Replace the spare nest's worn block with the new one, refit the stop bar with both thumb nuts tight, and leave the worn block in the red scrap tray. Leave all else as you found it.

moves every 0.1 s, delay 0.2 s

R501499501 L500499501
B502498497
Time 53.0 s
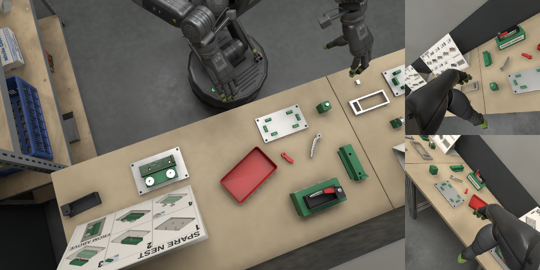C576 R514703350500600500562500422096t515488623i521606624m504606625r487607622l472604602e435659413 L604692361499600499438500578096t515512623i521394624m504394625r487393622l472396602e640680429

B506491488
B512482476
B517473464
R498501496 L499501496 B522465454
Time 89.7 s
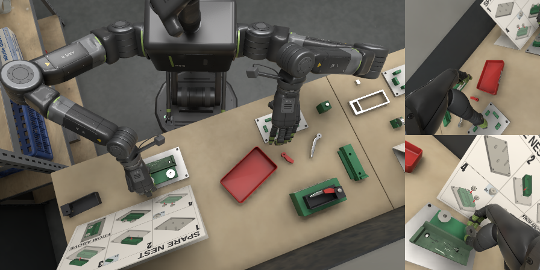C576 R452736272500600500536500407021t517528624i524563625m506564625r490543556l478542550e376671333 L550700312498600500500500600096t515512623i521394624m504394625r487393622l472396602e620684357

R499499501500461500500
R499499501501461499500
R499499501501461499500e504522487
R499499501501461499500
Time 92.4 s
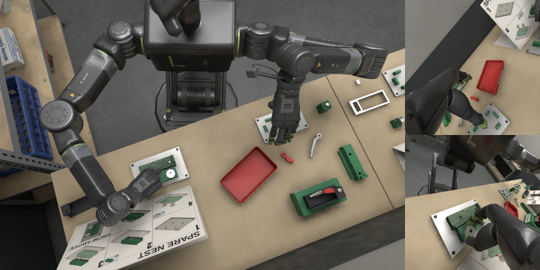C576 R451736271500600500565500576022t516528624i524564626m507566626r490543556l478542550e395690312 L550700312498600500500500600096t515512623i521394624m504394625r487393622l472396602e620684357

Rt500498500i500501500m500501499
Rt500498499i500502499m500502499
R500499501t500493499i500510499m500508499r500500503l500499503
Rt499493500r500499504
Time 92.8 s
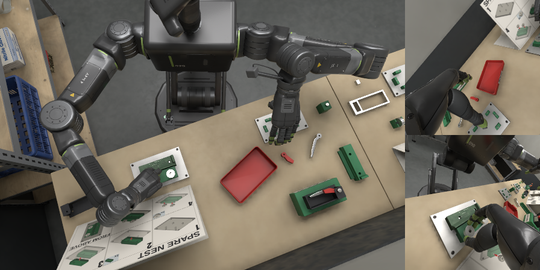C576 R451735271500600500565500576026t516526625i524566626m507567626r490543556l478542550e396690312 L550700312498600500500500600096t515512623i521394624m504394625r487393622l472396602e620684357

Ri499506500r500498507l501498506
Rl500499503
R499499502500504500500r500500503
R499499501500511500500r500500502l500500502
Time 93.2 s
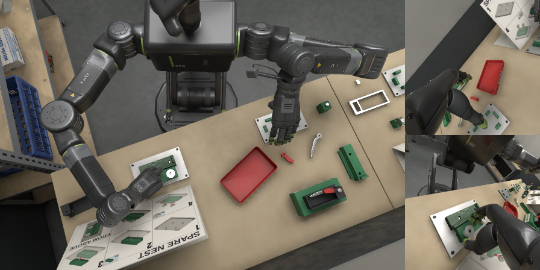C576 R451735271500600500565500576042t516518624i524575625m507575625r490541563l479540556e396690312 L550700312498600500500500600096t515512623i521394624m504394625r487393622l472396602e620684357

R499499501500525500500r500500502
R499499501500540500500e467496521
R498499501500550500500r500500502l500500502
R499498502500554500500l501499502e461489532
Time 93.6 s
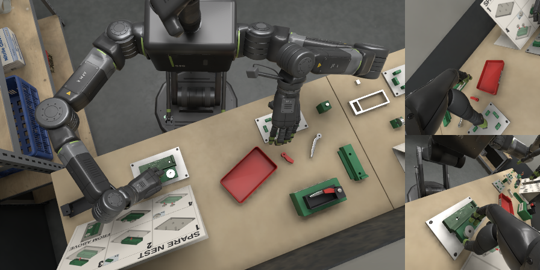C576 R451735271499600500581500558042t515518624i524575625m507575625r490541565l478540558e392690314 L550700312498600500500500600096t515512623i521394624m504394625r487393622l472396602e620684357

R500498502499554499500
R500498501499552499500
R500498501499549499500e483475525 Le500500500
R500498501499544499500
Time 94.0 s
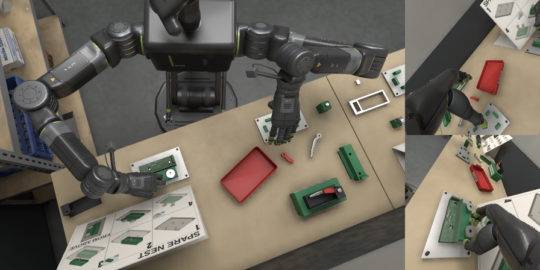C576 R451735272499600501599501489042t515518624i524575625m507575625r490541566l479539560e377686326 L550700312498600500500500600096t515512623i521394624m504394625r487393622l472396602e620684357

R500498501499541499500e500466515
R500499501500539500500
R500498501500538500500e509476503
R500498501500538500500e506494496
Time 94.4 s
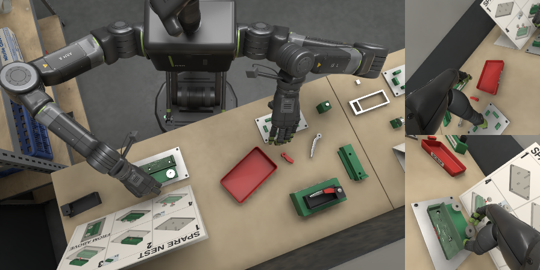C576 R451735272500600500575500434042t515518624i524575625m507575625r490541566l479539560e373676334 L550700312498600500500500600096t515512623i521394624m504394625r487393622l472396602e620684357

R500499501500542500500e506509488
R500499501500547500500e515509480
R500500500500552500500
R500498499499554500500
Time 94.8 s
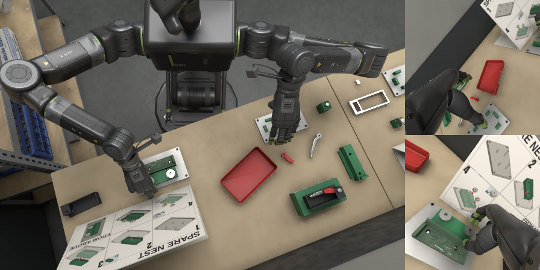C576 R452735273500600501528501404042t515518624i524575625m507575625r490541566l479539560e376671333 L550700313498600500500500600096t515512623i521394624m504394625r487393622l472396602e620684357

R500499500500555501500e545485473
R500499501500555501500
R500499501500555501500e550486478
R500498501500556501500
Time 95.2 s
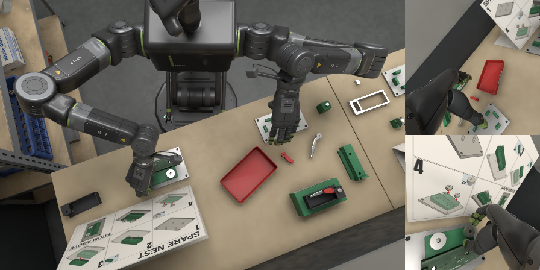C576 R453735272501600500448501415042t515518624i524575625m507575625r490541566l479539560e393668321 L550700312498600500500500600096t515512623i521394624m504394625r487393622l472396602e619684356

R500498502501555501500e544498482
R500500502501555500500e542499486
R500500501501548500500e536497491
R500503501500534500500
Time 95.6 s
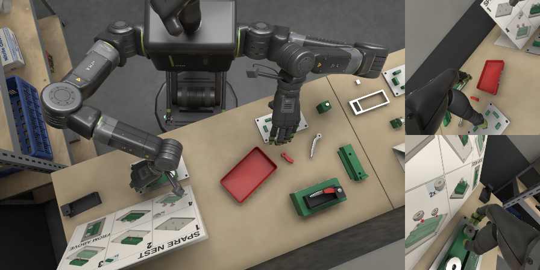C576 R453735271501600500403500476042t515518624i524575625m507575625r490541566l479539560e411666314 L550700312498600500500500600096t515512623i521394624m504394625r487393622l472396602e620684357

R499502501500520500500
hold
R499500502500502500500
hold
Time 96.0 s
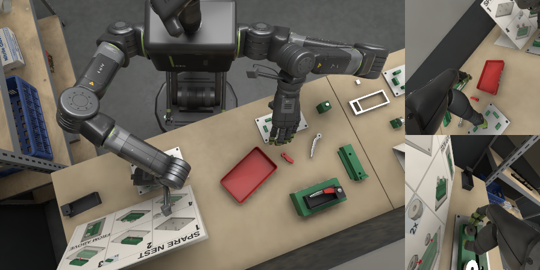C576 R453736271500600500400500509042t515518624i524575625m507575625r490541566l479539560e417666312 L550700312498600500500500600096t515512623i521394624m504394625r487393622l472396602e619684357

R500499501
Rt500503500i500498500m500498500
Rt500505500i500496500m500496500
Rm500496500
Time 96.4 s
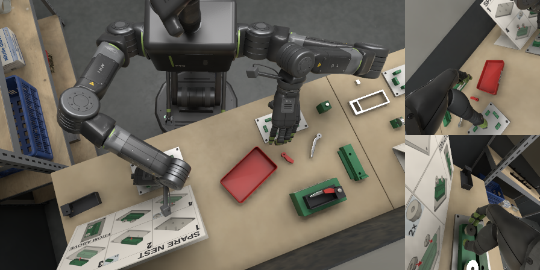C576 R453736271500600500400500510042t515518624i524575625m507575625r490541566l479539560e417667312 L550700312498600500500500600096t515512623i521394624m504394625r487393622l472396602e620684357

Rt499504500i500496500m500496500
Rt499504500i500496500m500496500
Rt500504500m500496500
Rt500504500i500496500m500496500
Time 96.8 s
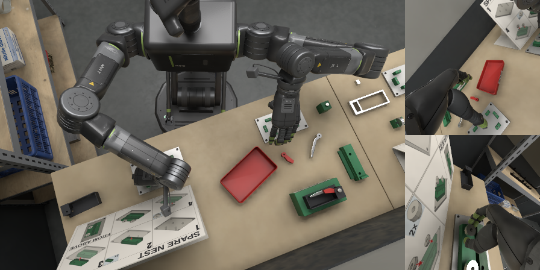C576 R453736271500600500400500509031t515524624i523570625m507570625r490541566l479539560e417667312 L550700312498600500500500600096t515512623i521394624m504394625r487393622l472396602e620684357

R499499501t500504500m500501500
Rt500504500i500501500
Rt500502500i500499500m500498500
Rt501508498i499496499m499494499r500500498l500501498
Rt501511497i499493499m499493498r500500497l500500497
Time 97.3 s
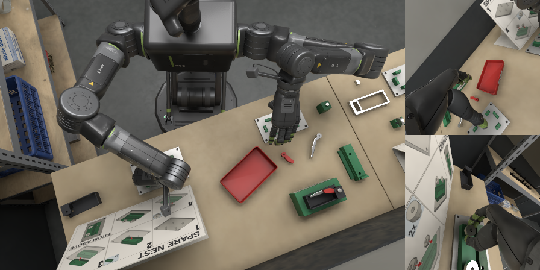C576 R453736271500600500400500509026t515528625i524568625m507569625r490541566l479539560e417667312 L550700312498600500500500600096t515512623i521394624m504394625r487393622l472396602e620684357

hold
Rt501512496i499492498m500493498r500500497l501500497
Rr500500497
Rr500500497l501501498
Rt501513496r500500497l500500498
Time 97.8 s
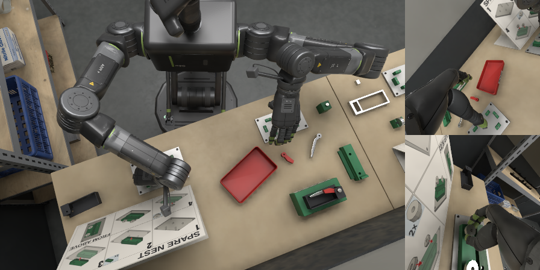C576 R453736271500600500400500509022t515530624i524567625m506566625r490541562l479539556e417667312 L550700312498600500500500600096t515512623i521394624m504394625r487393622l472396602e620684357

Rl500500498
R499499501500496500500t501514496i499492498r500501497l500500498
R499499501500489500500l500501498
R498498501500479499500m500493498r499501498
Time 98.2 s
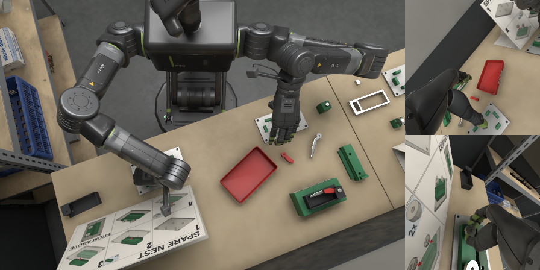C576 R453736271500600500400500508022t515529624i524567625m506566625r491541559l479540553e417667312 L550700312498600500500500600096t515512623i521394624m504394625r487393622l472396602e620684357

R498498500500469499500t500515496r499501498e485491508
R498499500500463500500
R499499501499462500500t501516495i499492498r500501499l500501499
R499499501500462500500r500501499
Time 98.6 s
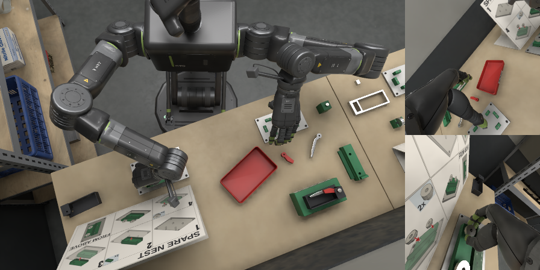C576 R453736271500600501403500475022t515529624i524566625m506565625r490542557l479540552e413665314 L550700312498600500500500600096t515512623i521394624m504394625r487393622l472396602e620684357

R499499501500461499500l500501500e471496514
R498499500500462499500t501517495
R499498500500461499500
R499499500500462500500
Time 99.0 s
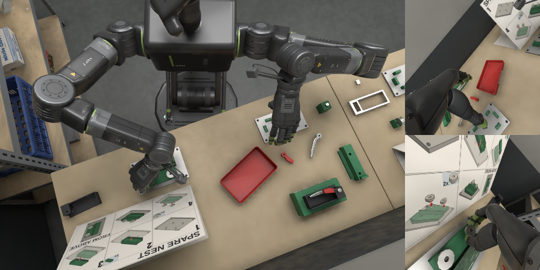C576 R453736272500600501430501429022t515529624i524566625m506565625r490543556l478542551e403663318 L550700312498600500500500600096t515512623i521394624m504394625r487393622l472396602e620684357

R499499500499461500500e466507518
R499498501499462499500
R499498501500462499500
R499499500500461499500e471514518
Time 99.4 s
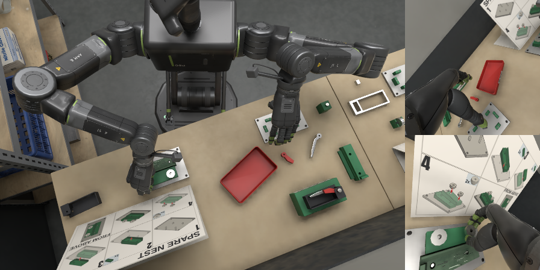C576 R453736272500600500477500403021t515529624i524566625m506565625r490543556l478542551e389665325 L550700312498600500500500600096t515512623i521394624m504394625r487393622l472396602e620684357

R499499500500461500500
R500498500500461500500
R500499500500461499500
R500499500500461499500
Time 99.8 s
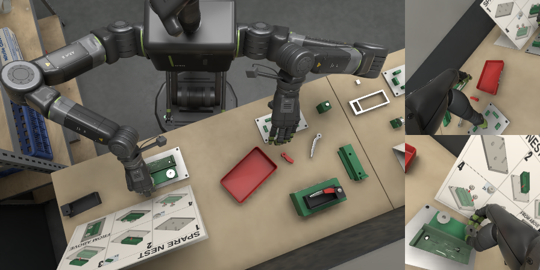C576 R452736272499600501530501405021t515529624i524566625m506565625r490543556l478542551e378670332 L550700312498600500500500600096t515512623i521394624m504394625r487393622l472396602e620684357

R500499501500462499500
R500499501500462500500
R500499501500461500500e501520491
R500499501500460500500
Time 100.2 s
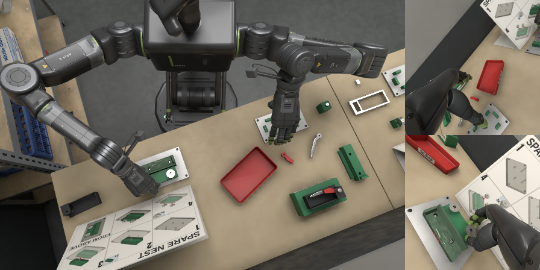C576 R451736272500600501575500434021t515529624i524566625m506565625r490543556l478542551e372677334 L550700312498600500500500600096t515512623i521394624m504394625r487393622l472396602e620684357

R500499501500461499500
R500500501500461499500e515516480
R501499501500460500500
R501499501500460501500
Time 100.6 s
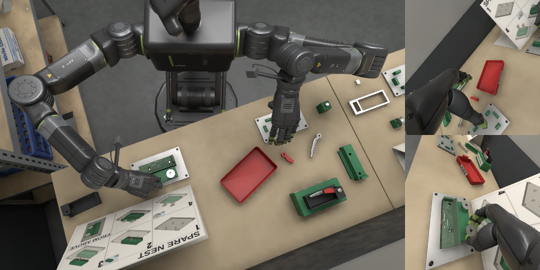C576 R451736272500600500598500482021t515529624i524566625m506565625r490543556l478542551e374685330 L550700312498600500500500600096t515512623i521394624m504394625r487393622l472396602e620684357

R501499502500461501500e528506476
R501499502500461500500
R501500502500460500500
R501499502501464501500e532502479
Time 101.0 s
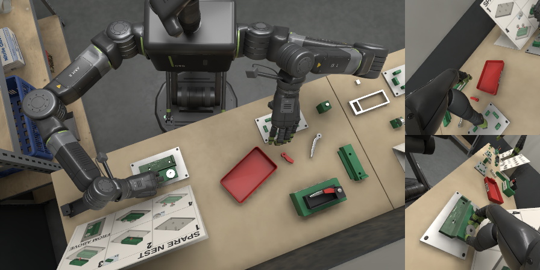C576 R451736271500600500593500536021t515529624i524566625m506565625r490543556l478542551e382690321 L550699312498600500500500600096t515512623i521394624m504394625r487393622l472396602e620684357

R501497501501471501500
R500496502500481501500
R500496502500491501500
hold
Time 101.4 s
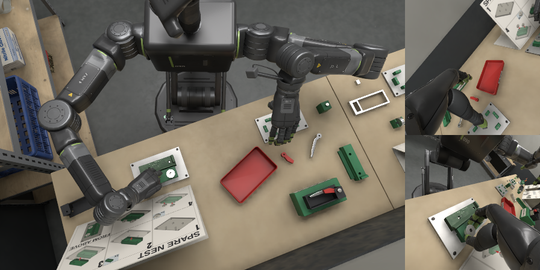C576 R451736271501600500567499574021t516529624i524566625m506565625r490543556l478542551e395691313 L550700312498600500500500600096t515512623i521394624m504394625r487393622l472396602e619684357

R500497502
Rt499516495i498491498m501493497
Rt499512497i499493499m501495498
Rt500504499i500498499m500498499
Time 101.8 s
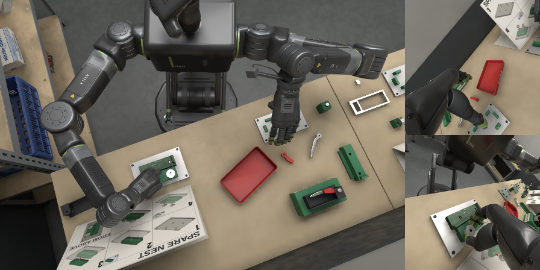C576 R451736271500600500565500576021t515529624i524566625m506565625r490543556l478542551e395691312 L550700312498600500500500600096t515512623i521394624m504394625r487393622l472396602e620684357

Rt501500500i500501500m499500500
Rt501499500i500502500m499501500
Rt500499500i500502500m500502500
Rt500499500i500503500m500503500
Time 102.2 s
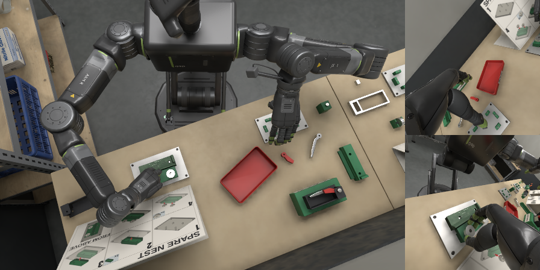C576 R451735271500600500565500576024t515527625i524567625m506566626r490543556l478542551e395691312 L550700312498600500500500600096t515512623i521394624m504394625r487393622l472396602e620684357

Rt500495500i500506500m500506500r500499501l500499501
Rt500492499i500507500m500508500r500497503
Rr500498506l501498505
Rt500497500l501499504
